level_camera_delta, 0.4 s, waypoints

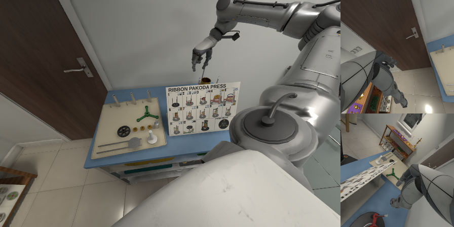R 163 328 599, 0 100 1, -94 1 -35, 26, tips 14 22 134, 16 81 136, 7 47 80, -11 44 71. L -560 177 176, 0 100 0, 57 0 -82, 104, tips 9 10 133, 25 -112 135, 7 -113 135, -11 -113 131. Base. Head -35 50. Camera 642, 0 77 64, 100 0 0

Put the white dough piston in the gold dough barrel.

R416508414499476501498t500500500i501496499m500500500r500500499 L500500500500500500500 B500500500 E500500
